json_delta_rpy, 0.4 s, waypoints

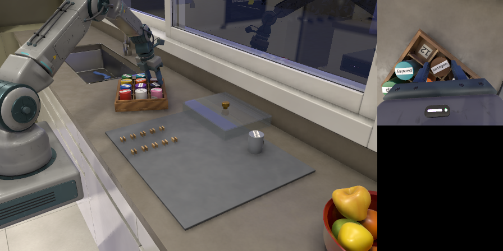R 659 377 65, 30 8 -95, 28 -96 0, 55. Base. Camera 12 -847 563, 49 74 -46, 83 -56 0

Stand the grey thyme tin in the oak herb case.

{"arm": {"position": {"x": -0.2, "y": -2.0, "z": 28.0}, "rotation": {"roll": 0.3, "pitch": -0.2, "yaw": 0.0}}}
